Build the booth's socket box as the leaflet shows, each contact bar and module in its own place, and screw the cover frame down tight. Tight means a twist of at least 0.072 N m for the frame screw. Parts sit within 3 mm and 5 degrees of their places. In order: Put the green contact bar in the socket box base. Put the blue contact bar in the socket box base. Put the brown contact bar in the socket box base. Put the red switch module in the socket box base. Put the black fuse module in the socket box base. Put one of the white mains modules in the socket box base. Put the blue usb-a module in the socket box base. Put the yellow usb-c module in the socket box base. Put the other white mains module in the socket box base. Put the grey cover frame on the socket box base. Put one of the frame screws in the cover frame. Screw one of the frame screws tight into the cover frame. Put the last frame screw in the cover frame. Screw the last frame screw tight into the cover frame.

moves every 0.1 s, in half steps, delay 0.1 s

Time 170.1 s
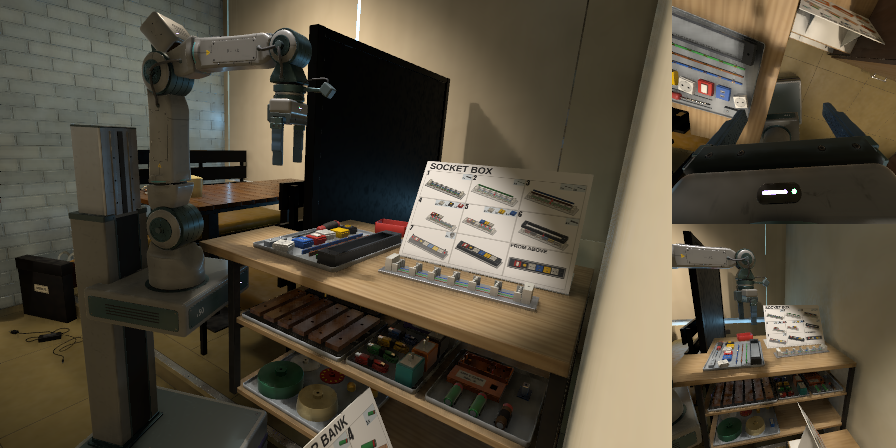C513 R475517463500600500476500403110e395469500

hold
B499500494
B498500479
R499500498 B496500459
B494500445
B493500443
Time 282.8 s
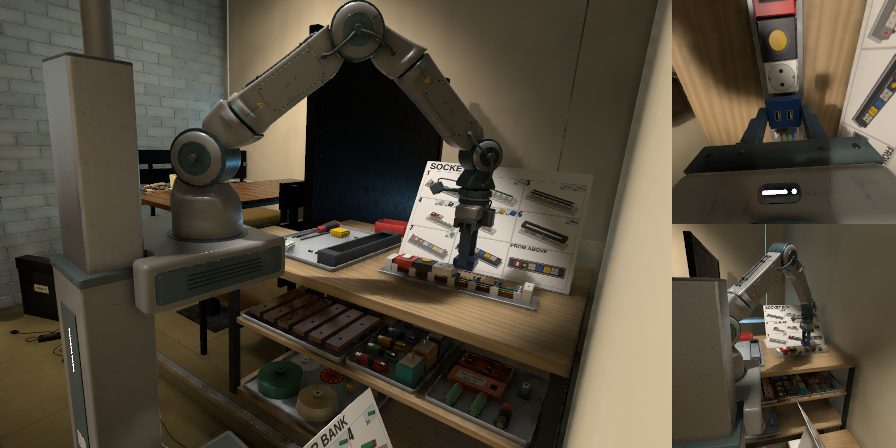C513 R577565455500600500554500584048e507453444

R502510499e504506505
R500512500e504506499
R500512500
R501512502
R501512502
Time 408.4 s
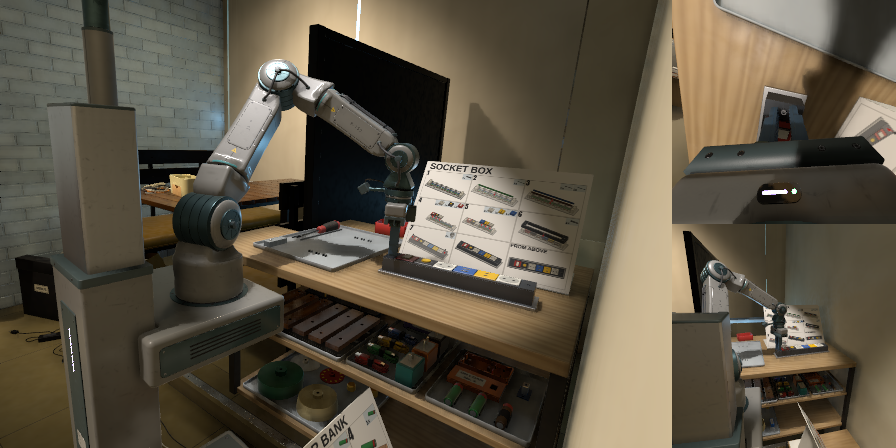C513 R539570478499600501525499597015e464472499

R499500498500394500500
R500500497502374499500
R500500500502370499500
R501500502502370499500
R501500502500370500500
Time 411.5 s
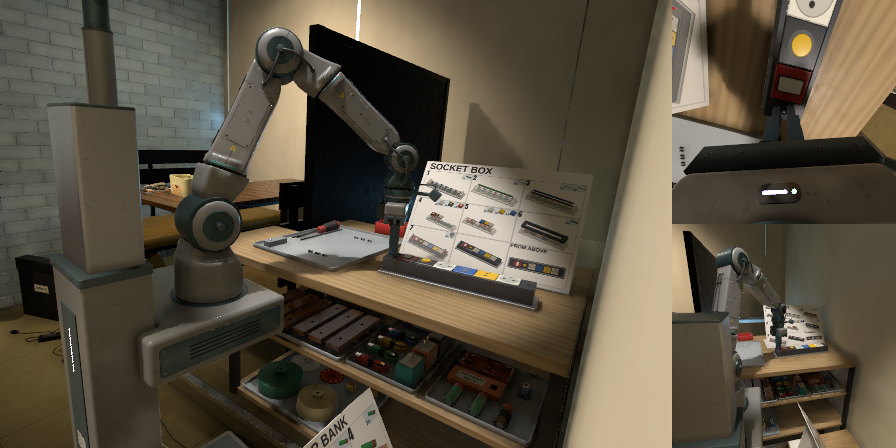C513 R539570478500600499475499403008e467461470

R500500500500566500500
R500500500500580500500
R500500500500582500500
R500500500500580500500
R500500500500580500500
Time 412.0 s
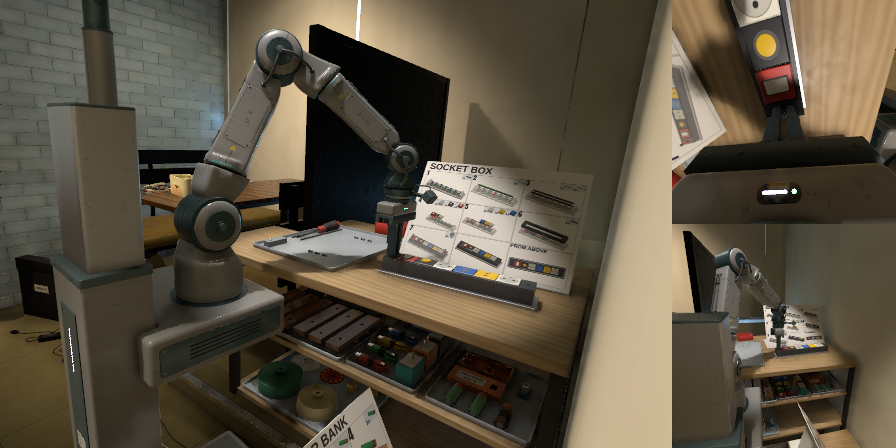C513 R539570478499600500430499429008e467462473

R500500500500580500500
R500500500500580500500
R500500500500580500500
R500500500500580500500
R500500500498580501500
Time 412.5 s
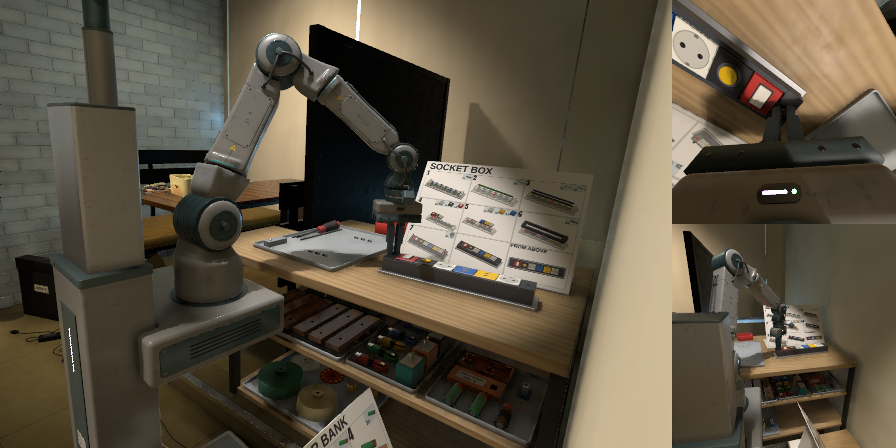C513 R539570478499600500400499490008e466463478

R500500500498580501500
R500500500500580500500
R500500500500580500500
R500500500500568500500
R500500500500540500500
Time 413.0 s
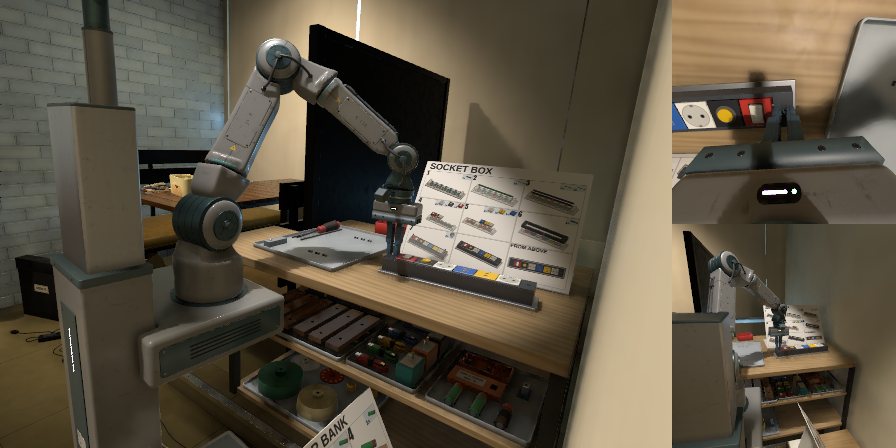C513 R539570478499600501417499556008e466464483

hold
hold
R500500500500500500507
hold
hold
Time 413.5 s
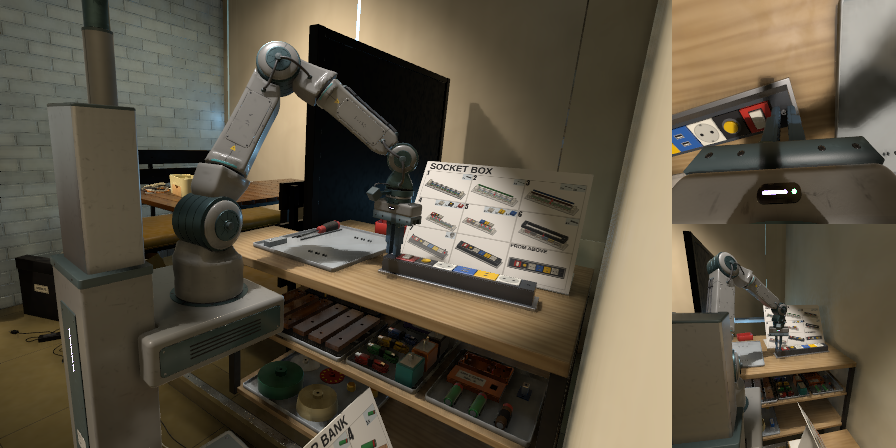C513 R539570478499600501429499570015e465465485

hold
R500500500499484498500
R501500502499468498500
R501498502499460498500
R502498499500460500500
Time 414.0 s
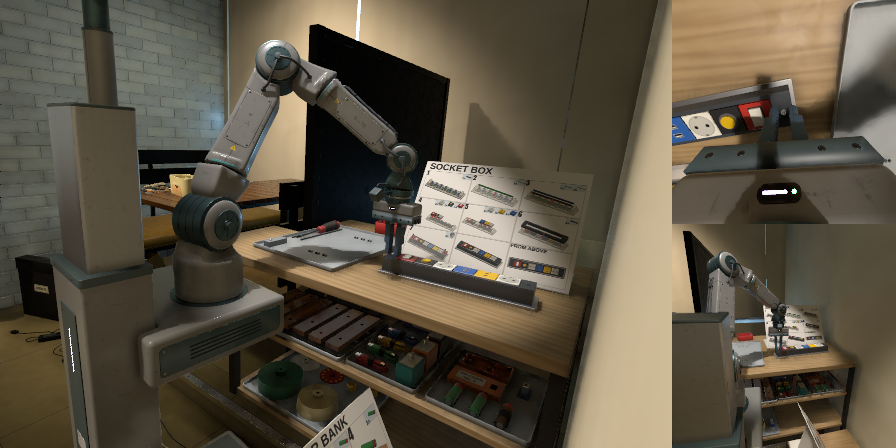C513 R539570478500600500420500560015e465465484

R500500500500460500500
R499500498500460500500
R498500501500460500500
R499500498500460500500
R500500500500460500500
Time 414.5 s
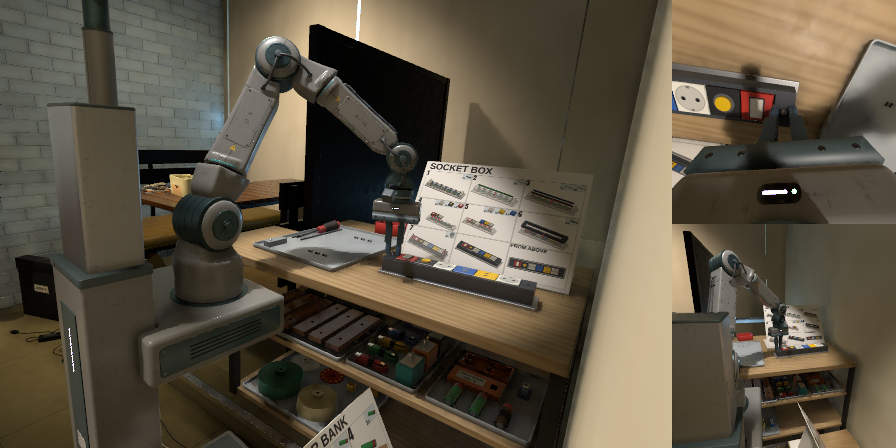C513 R539570478500600500404500529015e465463481

R500500500500460500500
R500500500500466500500
R500500500500474500500
R501500502500484500500
hold
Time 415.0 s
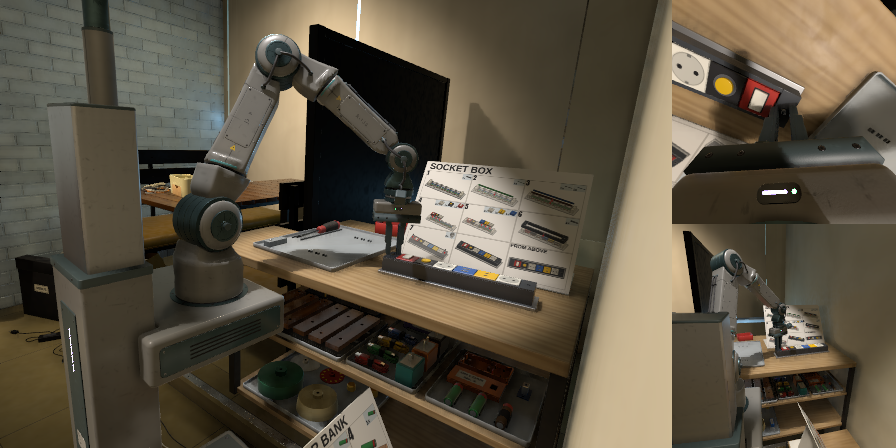C513 R539570478500600500400500500015e466463478

hold
R499500498500500500485
hold
hold
hold
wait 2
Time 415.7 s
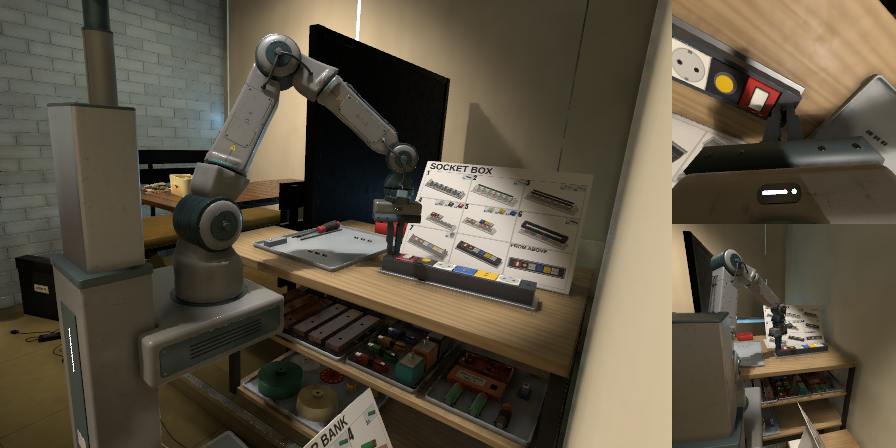C513 R539570478500600500400500499007e466463478

R500500500500510500500
R502500499500520500500
R500500500500526500500
R500500500500526500500
R500500500500526500500
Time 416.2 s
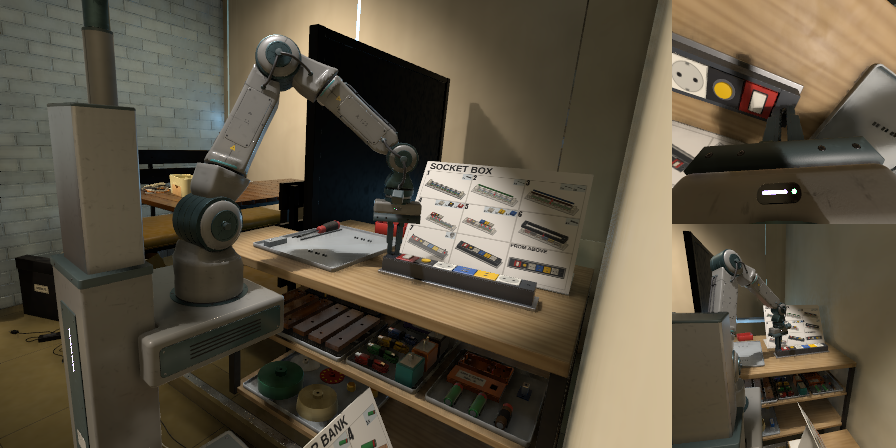C513 R539570478500600500401500512007e466463479

R502500499500524500500
R502500499500524500500
R502500499500526500500
R502500499499526498500
R502500499499524498500
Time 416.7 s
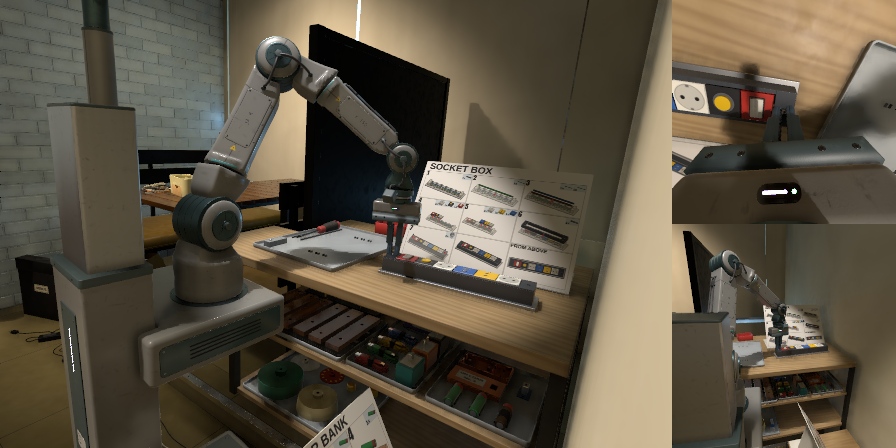C513 R539570478500600501406499533007e466463481

R502500499500524500500
R502500499500526500500
R502500499500526500500
R502498499499524498500
R502498499500524500500
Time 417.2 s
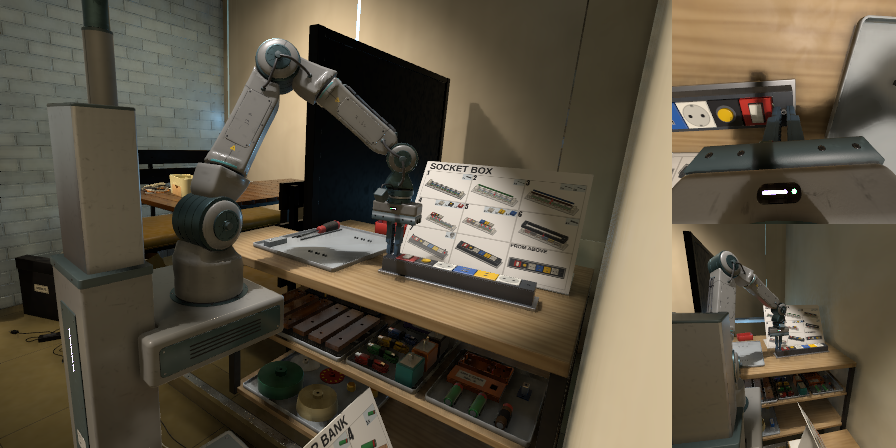C513 R539570478500600500415500553007e465464482

R500498497500524500500
R500498497500526500500
R500498497499524498500
R502498499499516498500
hold
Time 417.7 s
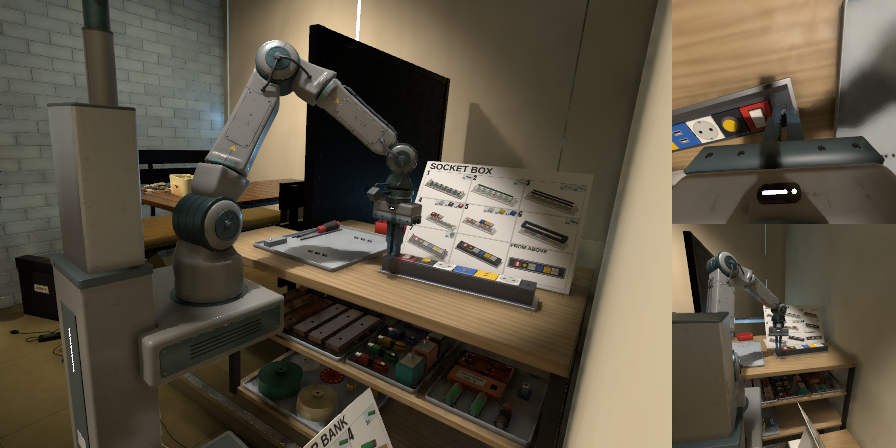C513 R539570478500600500428500569007e465465484

hold
R502498499500500500514
R502498499500500500507
hold
hold
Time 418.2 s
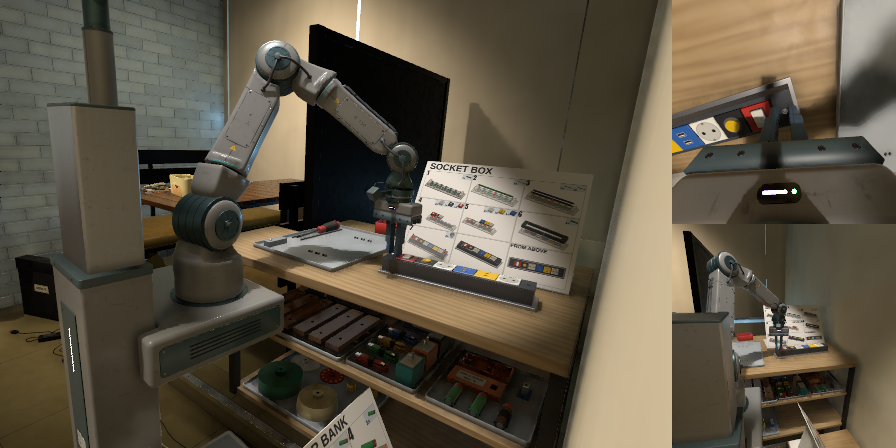C513 R540570478500600500429500570015e465465485

hold
hold
R499500498500500500485
hold
hold
R500500500
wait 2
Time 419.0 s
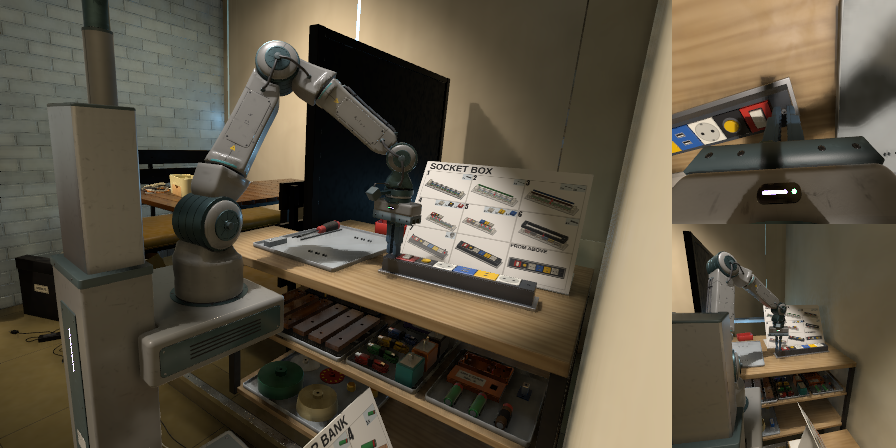C513 R539570478500600500429500570008e465465485

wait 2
R500500500500506500500
R500500500500518500500
R500500500500528500500
R500500500500534500500
R500500500500534500500
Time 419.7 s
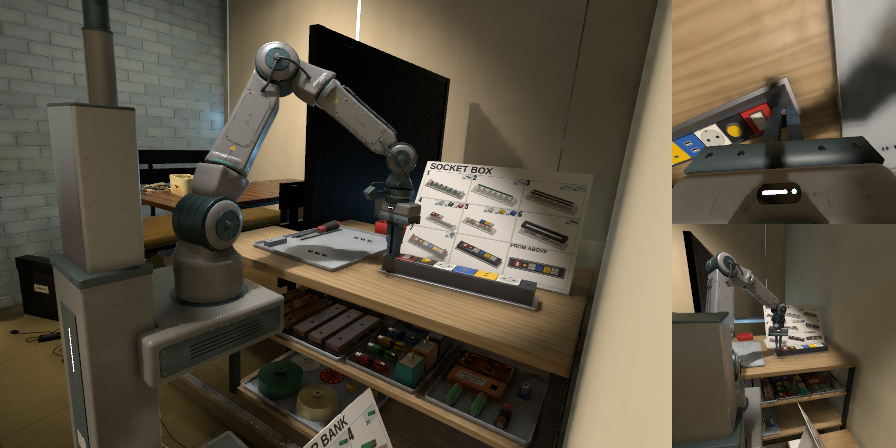C513 R539570478500600500439500579008e465465486

R500500500500534500500
R500500500500534500500
R500498500500534500500
R500498500500532500500
R500500500500532500500
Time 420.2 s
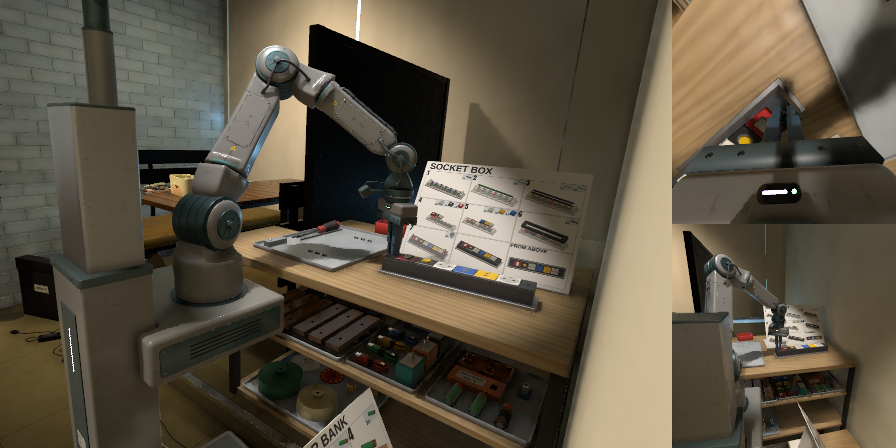C513 R539570478500600500465500594008e464466489

R503500500500532500500
R501500502500534500500
R501498502500534500500
R500498500499534498500
R500498500499532498500
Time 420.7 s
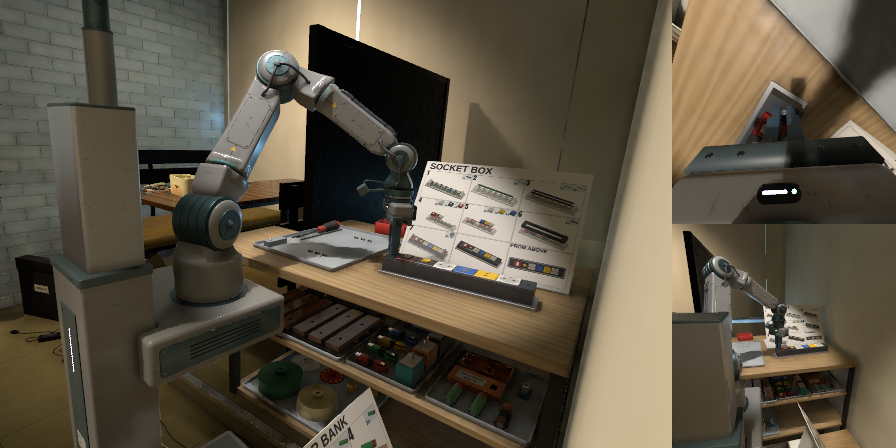C513 R539570478500600500493500600008e464468492

R500498500500532500500
R500500500501532502500
R498500501500534500500
R500500500500526500500
R500500500500514500500
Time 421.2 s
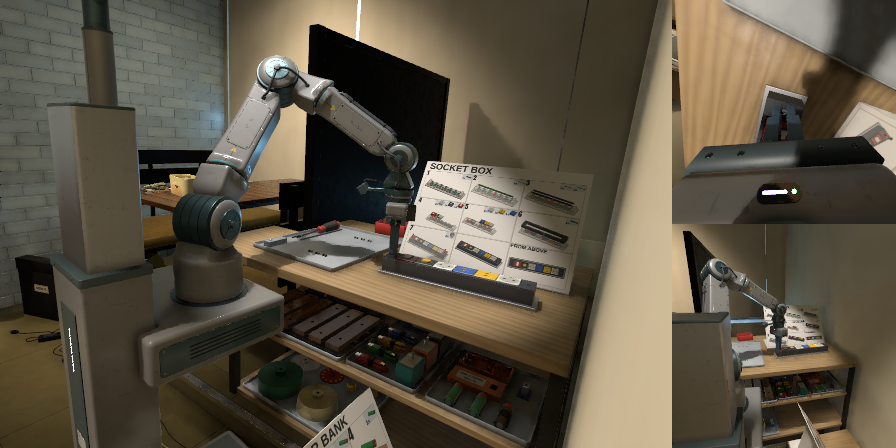C513 R539570478500600500522500598008e464470497

R500500500
hold
hold
R500500500500500500514
R500500500500500500507
hold
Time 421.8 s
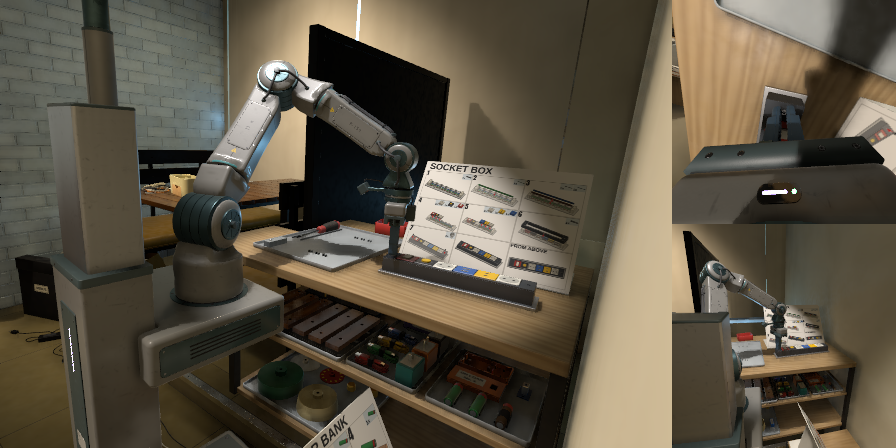C513 R539570478500600500525500597015e463472500

hold
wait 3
R500500500500474500500
R500500500500426500500
R500500500500388500500
R500498500500372500500
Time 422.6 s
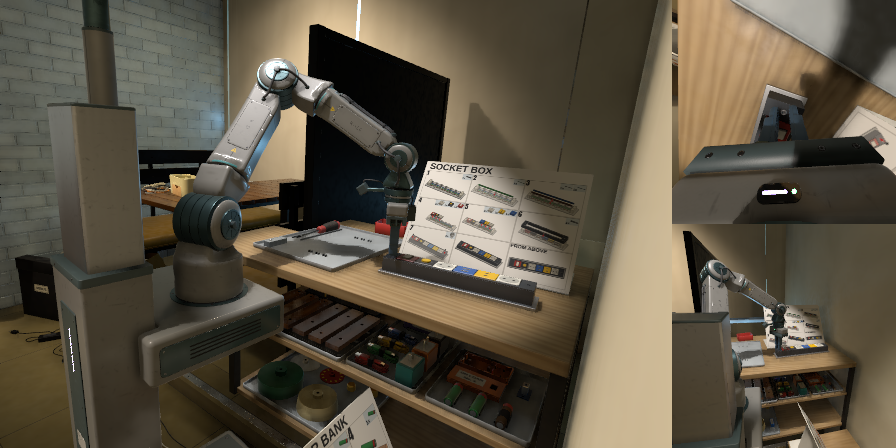C513 R539570478500600500504500600015e464471497

R500498500500370500500
R500498500501370502500
R500500500501370502500
R500500500500370500500
R500500500500372500500
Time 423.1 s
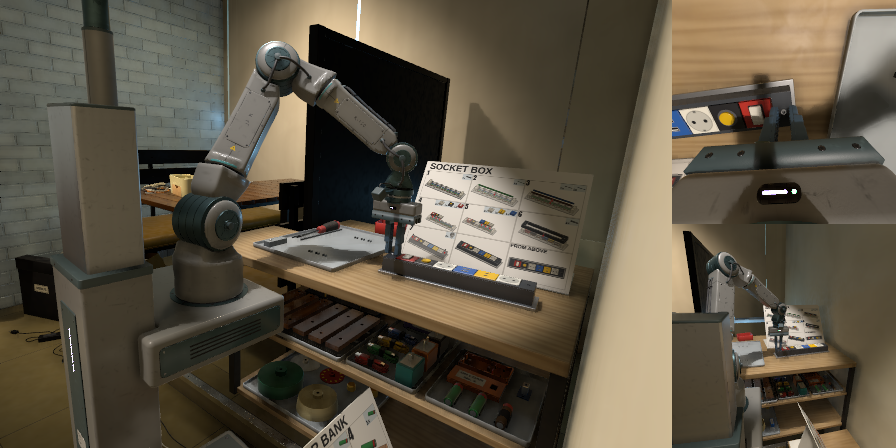C513 R539570478499600500412499547015e465465484

R500500500500372500500
R500500500501370502500
R500500500501370502500
R500498500500370500500
R500500500500372500500
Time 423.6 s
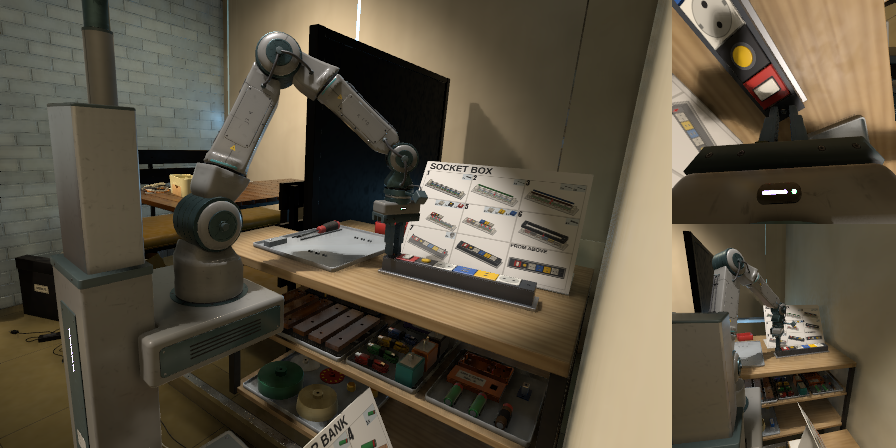C513 R539570478499600499413499451015e467462475

R498500501500398500500
R500500500500446500500
R501500502500482500500
hold
hold
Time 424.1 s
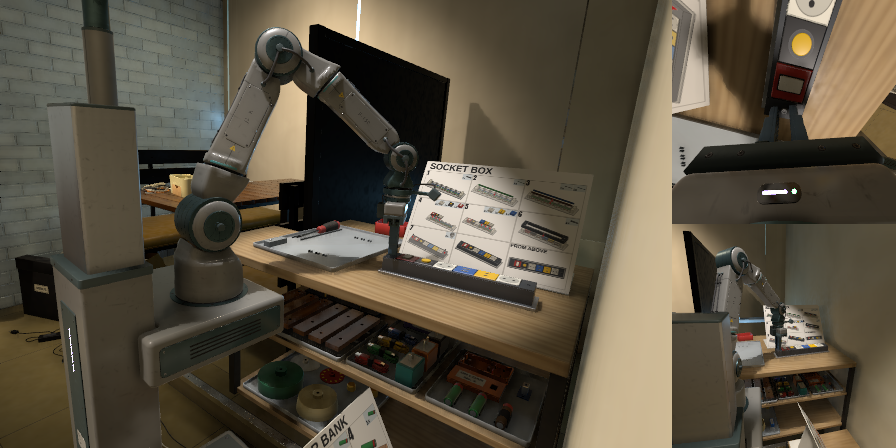C513 R539570478500600499476499403015e467461471

hold
R500500500500502500485
hold
R500500500
hold
hold
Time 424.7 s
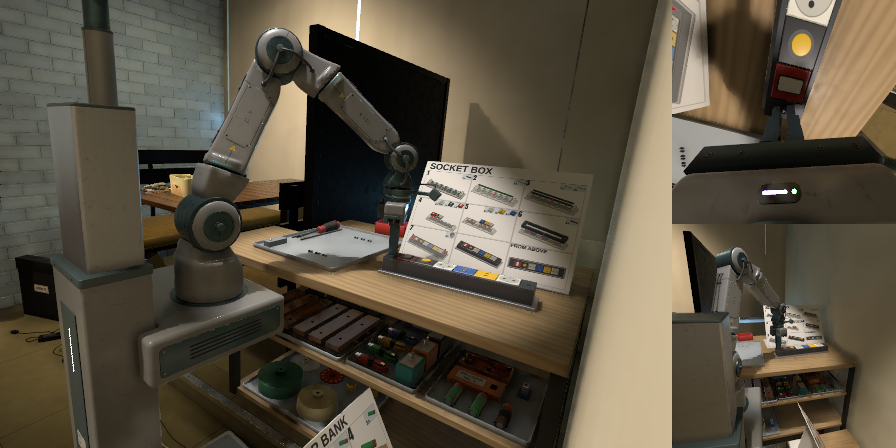C513 R539570478500600499475499403008e467461471

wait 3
R500500500500518500500
R500500500500550500500
R500500500500574500500
R500500500500584500500
R500500500500586500500
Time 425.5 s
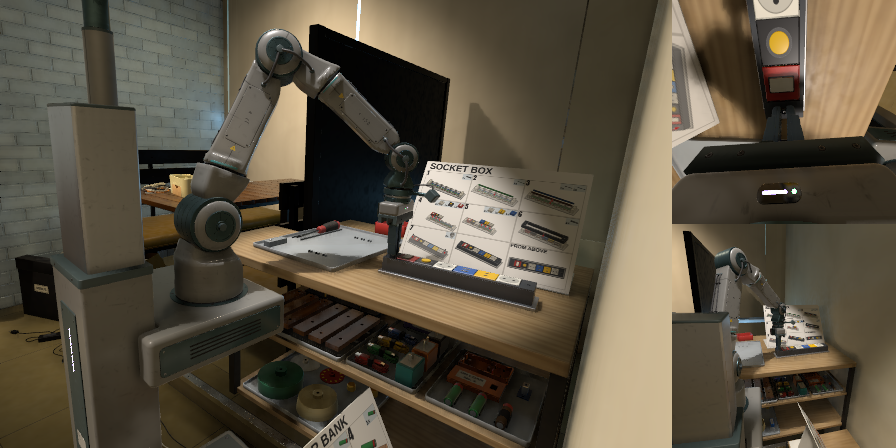C513 R539570478500600499442499418008e467461472

R500500500500586500500
R498500501500586500500
R498500501500586500500
R498500501500586500500
R500500500500586500500
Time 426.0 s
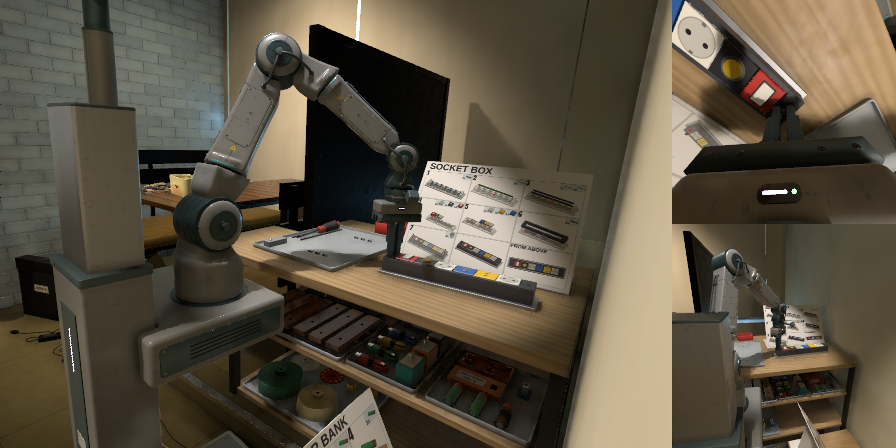C513 R539570478499600499402499480008e466462477

R499500498500586500500
R499500498500586500500
R500498500500586500500
R500498500500586500500
R501498502499586498500
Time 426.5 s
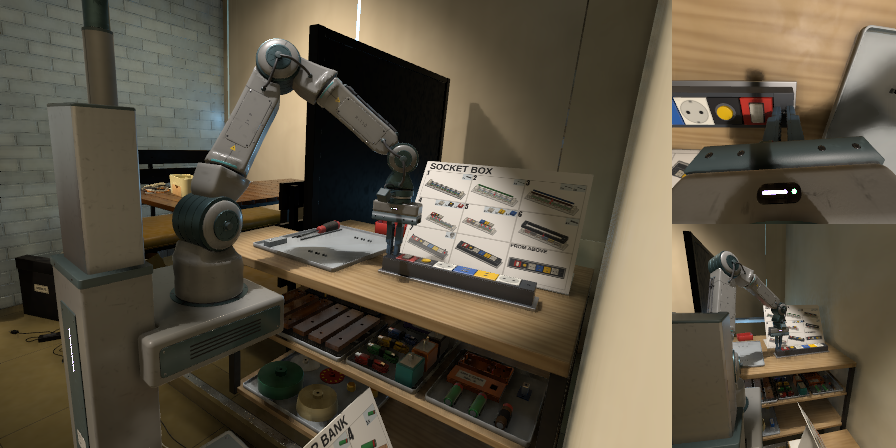C513 R539570478499600500414499552008e465464483

R500500500499586498500
R500500500499584498500
R500500500500586500500
R500500500500586500500
R500498500500584500500
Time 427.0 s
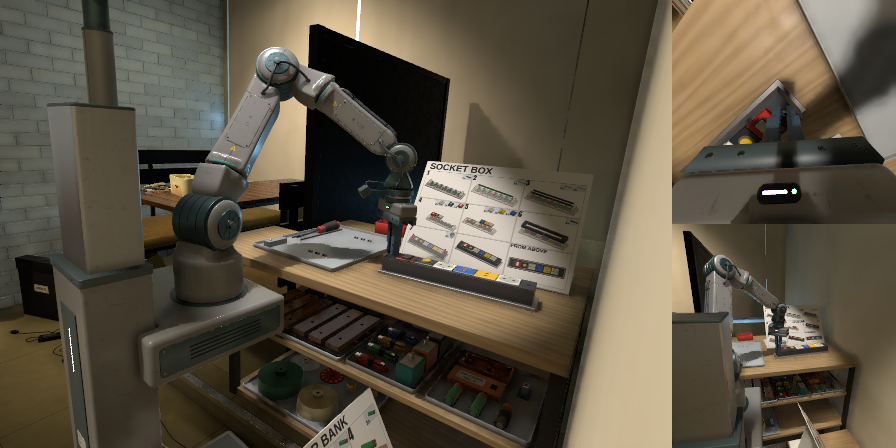C513 R539570478499600500472499596008e464467490

R499498498499578498500
R499500498500566500500
R500504500498540501500
hold
R500500500500498500500
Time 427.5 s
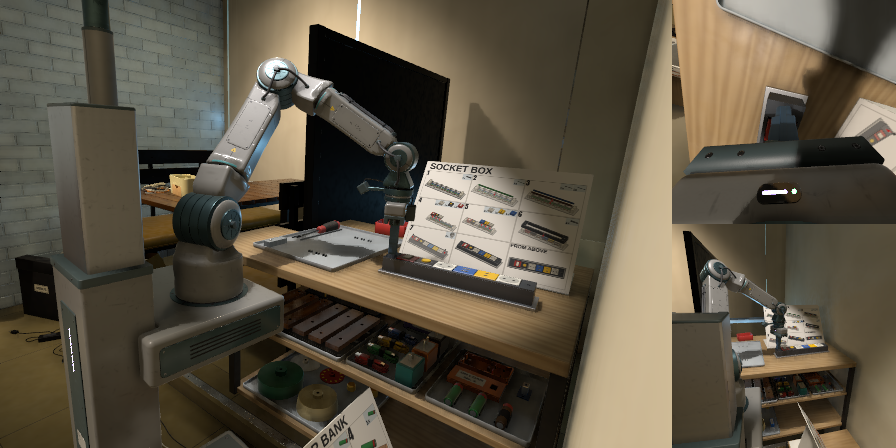C513 R539570478500600500525500597000e463471498

hold
hold
R498500501500500500500
hold
R500500500500500500515
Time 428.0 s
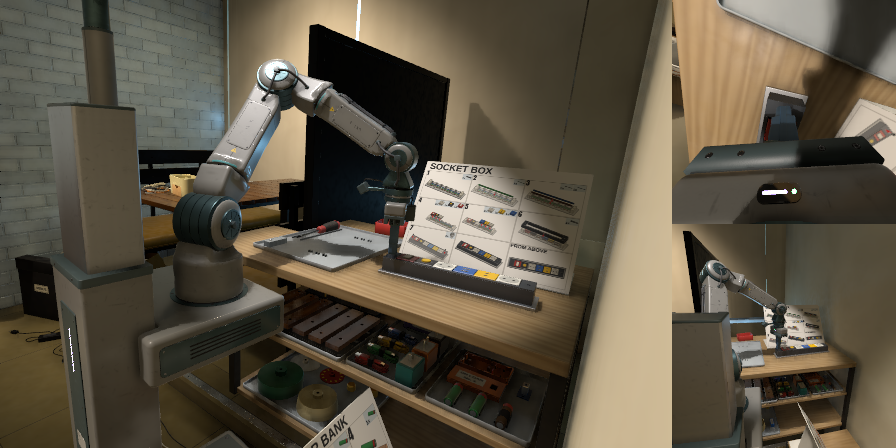C513 R539570478500600501524499597000e463472499

hold
hold
hold
hold
R500500500500482500500
R500500500500440500500
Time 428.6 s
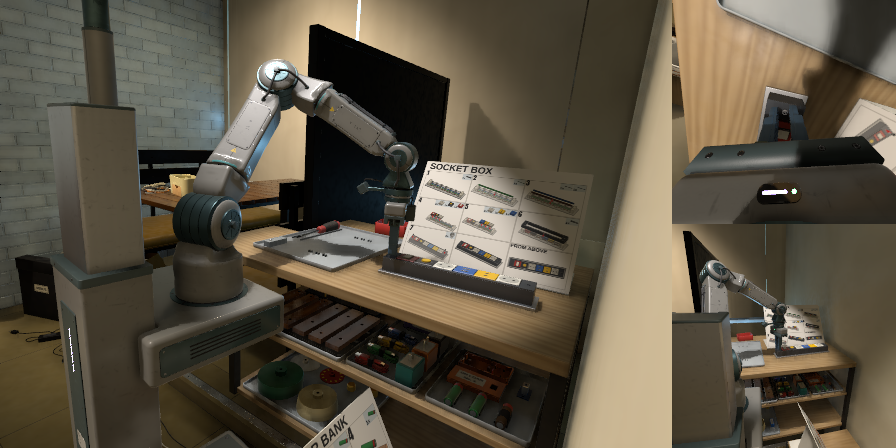C513 R539570478500600501523499597015e463472499

R500500500500400500500
R500498500500382500500
R500498500500380500500
R501498502500398500500
R501500502500440500500
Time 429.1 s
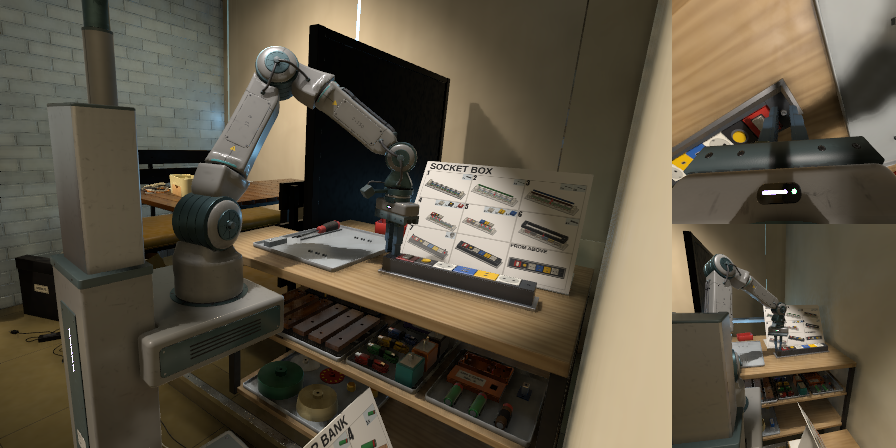C513 R539570478499600500440499580015e464467489

R500500500500478500500
hold
R500500500
hold
hold
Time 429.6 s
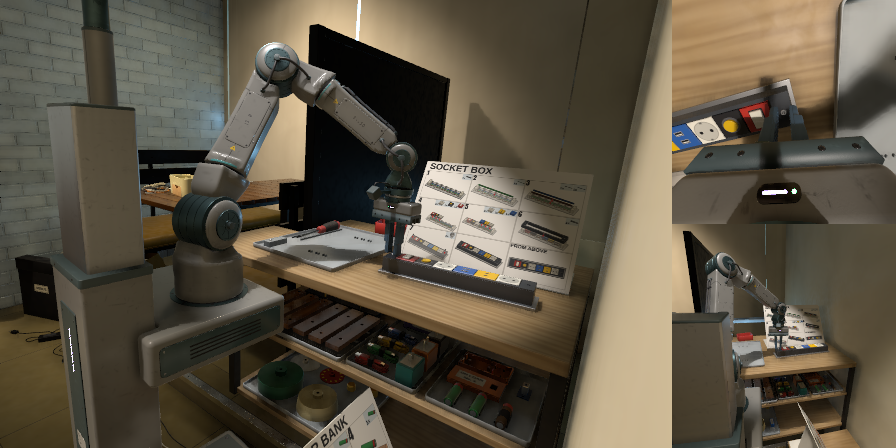C513 R539570478499600500427499569015e464465487

hold
R499500498500500500485
hold
R500500500
hold
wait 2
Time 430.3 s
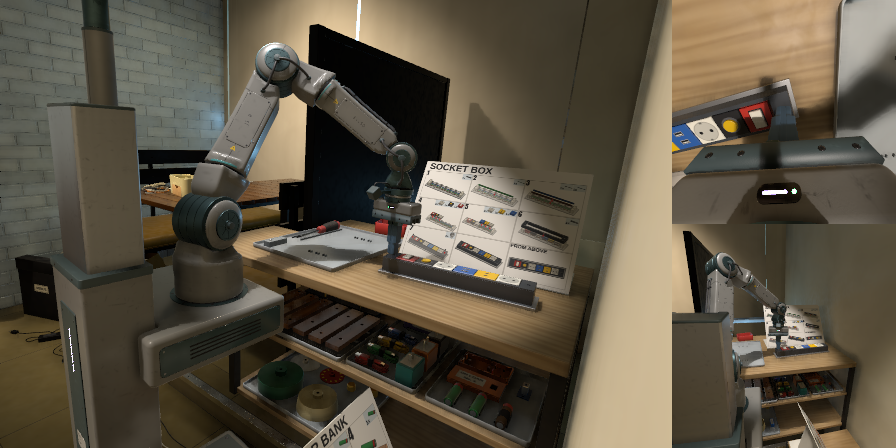C513 R539570478499600500427499569000e465466487

hold
hold
hold
hold
hold
hold
hold
R500500500500500500515
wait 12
R500502500
hold
R500504500
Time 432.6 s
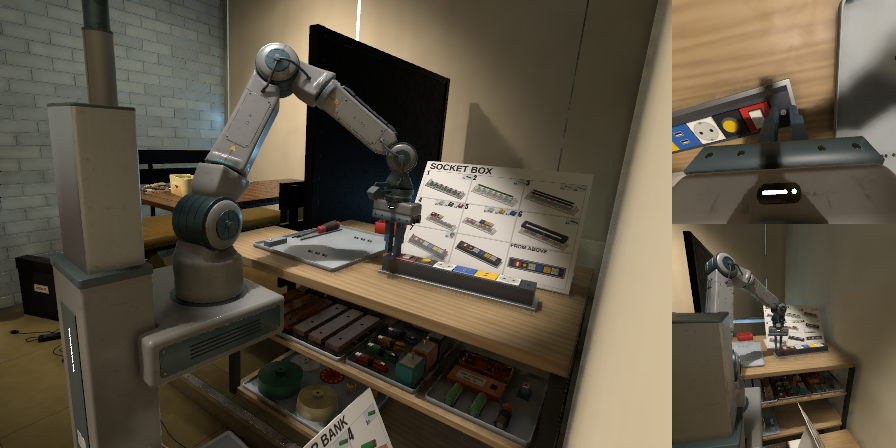C513 R539570478499600500427499569015e465466487

hold
R500502500
R500502500
hold
hold
R500502500500500500485
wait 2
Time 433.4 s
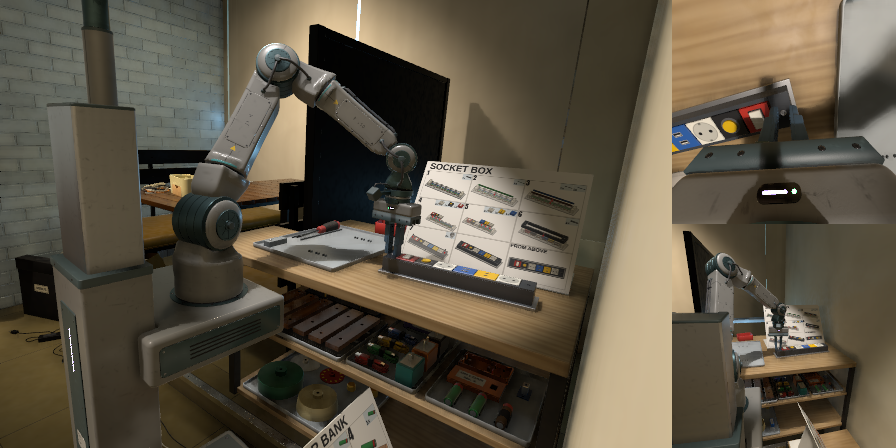C513 R539570478500600500427500569008e465466487

R498500501
hold
hold
hold
hold
R500500500
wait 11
R500500500500504500500
R500500500500512500500
R500500500500520500500
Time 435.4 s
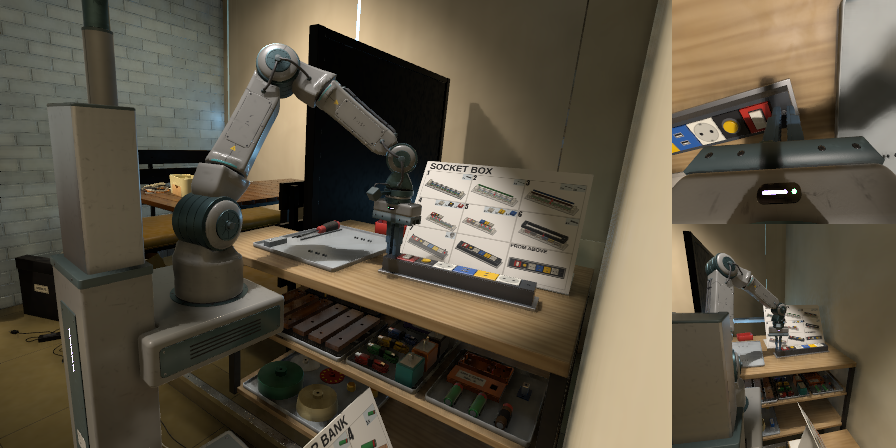C513 R539570478499600500429500570007e465466487

R500500500500522500500
R500500500500522500500
R500500500500524500500
R500500500500524500500
R500500500500524500500
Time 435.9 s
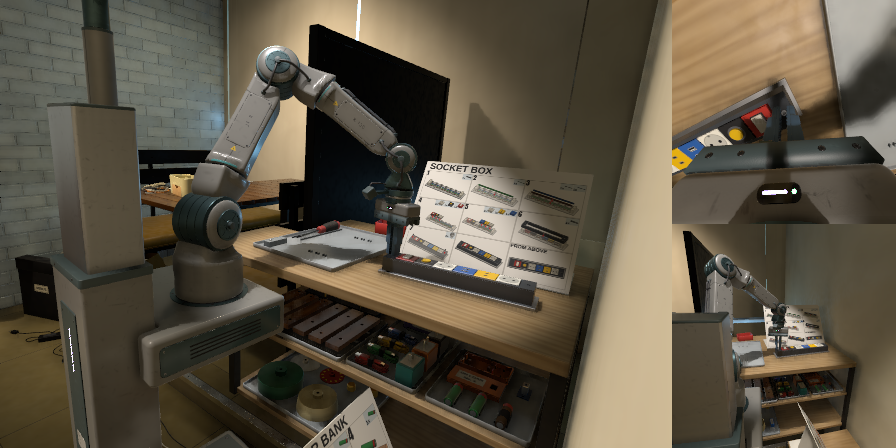C513 R539570478499600500444500583007e465467489

R500500500500524500500
R500500500500524500500
R500500500500524500500
R500500500500522500500
R501500502500522500500
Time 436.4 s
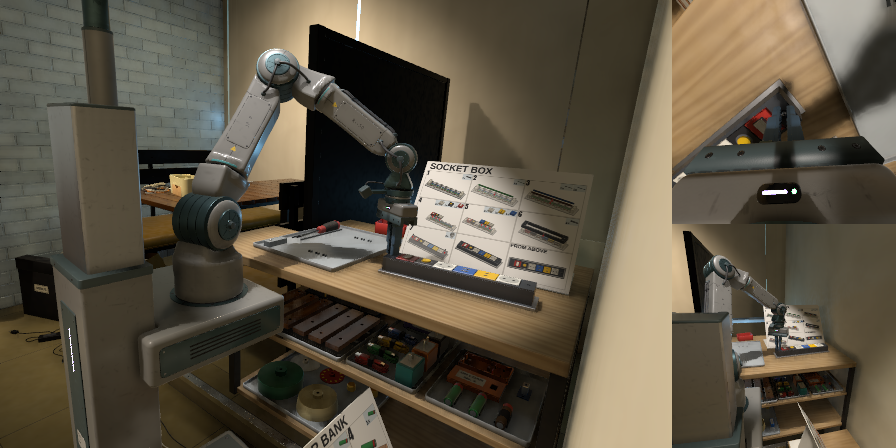C513 R539570478499600500462500592007e464468491

R500500500500524500500
R500500500500524500500
R500500500500522500500
R500500500500522500500
R500500500500524500500
